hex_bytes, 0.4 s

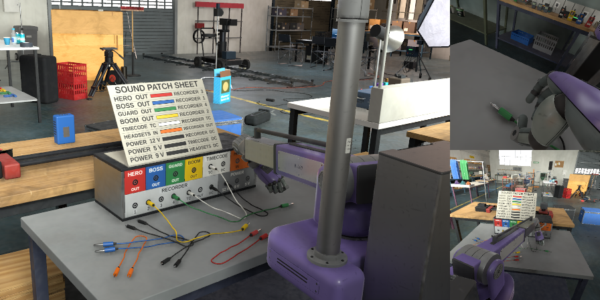R 231 681 1791, 28 92 26, 69 0 -73, 9, tips 18 28 104, 18 68 105, 7 36 86, -8 31 78, -18 32 70. Base. Camera 751, 1 28 96, 100 -4 0

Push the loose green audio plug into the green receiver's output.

8998379C678780D931E8D800800800800800800800800800800800800800800800800800800
